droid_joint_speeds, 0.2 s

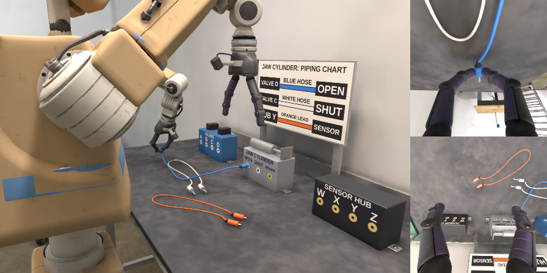R joints 135 -8 -114 66 -84 51 67, 404 -68 290, 0 0 -100, 0 100 0, 126, tips 0 -74 146, 0 74 147. L joints 109 39 -135 87 -79 0 145, 394 497 53, -7 43 -90, -99 -17 0, 10, tips 0 14 146, 0 -13 146. Torso joints 482. Base. Camera -28 -675 426, 46 85 -25, 88 -48 1

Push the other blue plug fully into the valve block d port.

[0.00, 0.00, 0.00, 0.00, 0.00, 0.00, 0.00, 0.00, 0.000, 0.000, 0.000, 0.000, 0.000, 0.000, 0.07, -0.01, 0.02, 0.27, 0.08, -0.20, -0.29, 1.00, 0.000, 0.000, 0.000, 0.000, 0.000, 0.000, 0.000, 0.000, 0.000, 0.00]
